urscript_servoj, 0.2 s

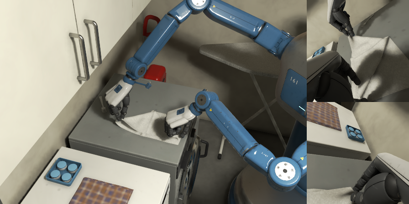R joints -56 143 18 82 126 -15 9, 881 -445 908, -1 1 -100, 99 14 -1, 0, tips 20 56 177, 23 75 179, 9 64 89, -14 61 80, -31 59 73. L joints 67 7 -76 98 39 -79 51, 673 -234 881, 1 0 -100, -84 55 -1, 23, tips 21 -35 177, 21 -97 179, 9 -62 106, -14 -57 94, -30 -56 85. Torso joints 322. Camera 1300 740 2044, -35 -68 -64, -89 46 0
servoj([-0.9713, 2.4937, 0.3090, 1.4315, 2.2071, -0.2699, 0.1656]) # right
rq_move(255) # right
set_thumb([0.020, 0.056, 0.177]) # right
set_index([0.023, 0.075, 0.179]) # right
set_middle([0.009, 0.064, 0.089]) # right
set_ring([-0.014, 0.061, 0.080]) # right
set_little([-0.031, 0.059, 0.073]) # right
servoj([1.1701, 0.1197, -1.3283, 1.7018, 0.6742, -1.3817, 0.8977]) # left
rq_move(213) # left
set_thumb([0.021, -0.035, 0.177]) # left
set_index([0.021, -0.097, 0.179]) # left
set_middle([0.009, -0.062, 0.106]) # left
set_ring([-0.014, -0.057, 0.094]) # left
set_little([-0.030, -0.056, 0.085]) # left
set_torso([0.322])

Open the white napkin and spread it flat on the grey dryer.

set_thumb([0.024, 0.086, 0.165]) # right
set_index([0.029, 0.044, 0.166]) # right
set_middle([0.009, 0.064, 0.090]) # right
set_ring([-0.014, 0.061, 0.079]) # right
set_little([-0.030, 0.058, 0.073]) # right
servoj([1.1691, 0.1188, -1.3291, 1.6970, 0.6826, -1.3793, 0.8884]) # left
rq_move(214) # left
set_ring([-0.014, -0.057, 0.093]) # left
set_little([-0.030, -0.055, 0.084]) # left
